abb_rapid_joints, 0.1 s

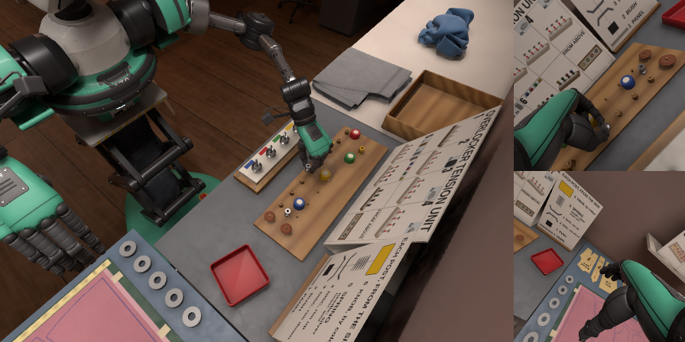R joints 89 75 -47 123 -100 93 -137, 452 -281 1122, 0 0 -100, 100 0 0, 96, tips 15 -12 123, 21 106 124, 4 106 125, -13 107 122, -28 104 102. L joints 52 55 -50 102 51 -61 25, 572 228 849, 1 -1 -100, -97 26 -1, 3, tips 16 -33 124, 16 -58 125, 7 -44 66, -9 -41 58, -21 -40 53. Torso joints 228. Base. Camera 793 -237 1525, -39 43 -81, 76 65 -3
T_ROB_R: MoveAbsJ [88.5,75.2,-47.1,122.8,-100.5,93.5,-137.0], vmax, fine, tool0;
T_ROB_R: g_MoveTo 96.0;
T_ROB_R: Set_thumb [15.0,-12.0,123.1];
T_ROB_R: Set_index [21.1,105.7,124.2];
T_ROB_R: Set_middle [4.0,106.2,125.3];
T_ROB_R: Set_ring [-12.5,106.7,121.6];
T_ROB_R: Set_little [-28.1,104.4,102.2];
T_ROB_L: MoveAbsJ [52.5,54.8,-49.6,102.0,51.3,-60.7,25.3], vmax, fine, tool0;
T_ROB_L: g_MoveTo 3.2;
T_ROB_L: Set_thumb [15.5,-32.8,123.8];
T_ROB_L: Set_index [15.8,-58.0,125.3];
T_ROB_L: Set_middle [6.6,-44.0,65.5];
T_ROB_L: Set_ring [-9.5,-40.7,58.0];
T_ROB_L: Set_little [-21.3,-40.4,52.5];
Set_torso [228.4];
Set_base [0.0,0.0,0.0];

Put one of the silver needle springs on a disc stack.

T_ROB_R: MoveAbsJ [88.6,75.2,-47.0,122.9,-100.5,93.5,-136.9], vmax, fine, tool0;
T_ROB_R: Set_thumb [14.9,-11.9,123.1];
T_ROB_L: MoveAbsJ [52.5,60.8,-46.6,107.5,56.1,-63.0,25.0], vmax, fine, tool0;
T_ROB_L: g_MoveTo 0.0;
T_ROB_L: Set_thumb [16.0,-41.5,121.2];
T_ROB_L: Set_index [17.2,-48.5,122.1];
T_ROB_L: Set_middle [6.6,-43.9,63.8];
T_ROB_L: Set_ring [-10.5,-41.4,56.3];
T_ROB_L: Set_little [-21.1,-40.9,51.5];
Set_base [0.0,0.1,0.0];
